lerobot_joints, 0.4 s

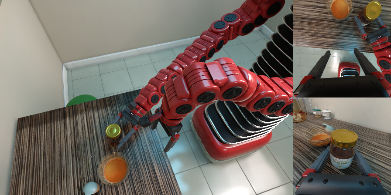R joints 4 24 -14 2 17 -5 153, 883 131 785, 81 47 -34, 50 -87 -1, 71. L joints 40 34 -22 6 9 -38 -160, 719 224 898, 15 -1 -99, 19 -98 4, 80. Torso joints 489. Camera 833 452 1488, -16 -56 -81, -96 29 -1
{"right_j1.pos": 4.1, "right_j2.pos": 24.0, "right_j3.pos": -14.0, "right_j4.pos": 2.2, "right_j5.pos": 17.3, "right_j6.pos": -4.6, "right_j7.pos": 153.1, "right_grip.pos": 89, "left_j1.pos": 40.1, "left_j2.pos": 34.2, "left_j3.pos": -22.1, "left_j4.pos": 6.3, "left_j5.pos": 9.3, "left_j6.pos": -38.3, "left_j7.pos": -160.3, "left_grip.pos": 100, "t1.pos": 489.5}

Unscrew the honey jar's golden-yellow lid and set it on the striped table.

{"right_j1.pos": 1.4, "right_j2.pos": 23.9, "right_j3.pos": -12.2, "right_j4.pos": 2.5, "right_j5.pos": 19.8, "right_j6.pos": -4.9, "right_j7.pos": 151.0, "right_grip.pos": 74, "left_j1.pos": 40.1, "left_j2.pos": 34.2, "left_j3.pos": -22.1, "left_j4.pos": 6.3, "left_j5.pos": 9.3, "left_j6.pos": -38.3, "left_j7.pos": -160.3, "left_grip.pos": 100, "t1.pos": 489.7}
